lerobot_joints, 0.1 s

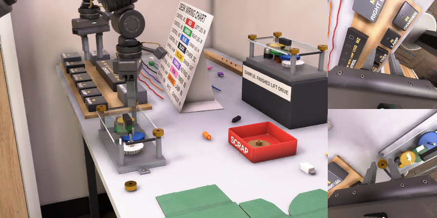R joints 118 11 -128 110 -52 16 -154, 488 -118 890, 1 0 -100, -36 -93 0, 32. L joints 119 29 -111 125 -70 17 -66, 434 192 953, 0 0 -100, -94 -33 0, 35. Torso joints 655. Base. Camera 251 -1207 1272, 27 90 -35, 95 -30 -3
{"right_j1.pos": 118.3, "right_j2.pos": 11.0, "right_j3.pos": -127.6, "right_j4.pos": 109.6, "right_j5.pos": -51.6, "right_j6.pos": 16.1, "right_j7.pos": -154.1, "right_grip.pos": 29, "left_j1.pos": 119.5, "left_j2.pos": 28.8, "left_j3.pos": -110.8, "left_j4.pos": 125.4, "left_j5.pos": -70.1, "left_j6.pos": 17.4, "left_j7.pos": -65.9, "left_grip.pos": 32, "t1.pos": 655.2, "forward.pos": 0.0, "left.pos": 0.0, "turn_left.pos": 0.0}

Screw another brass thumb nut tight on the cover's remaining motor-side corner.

{"right_j1.pos": 118.3, "right_j2.pos": 11.0, "right_j3.pos": -127.6, "right_j4.pos": 109.6, "right_j5.pos": -51.6, "right_j6.pos": 16.0, "right_j7.pos": -154.2, "right_grip.pos": 25, "left_j1.pos": 119.5, "left_j2.pos": 28.8, "left_j3.pos": -110.8, "left_j4.pos": 125.4, "left_j5.pos": -70.1, "left_j6.pos": 17.4, "left_j7.pos": -65.9, "left_grip.pos": 32, "t1.pos": 655.2, "forward.pos": 0.1, "left.pos": 0.0, "turn_left.pos": 0.0}
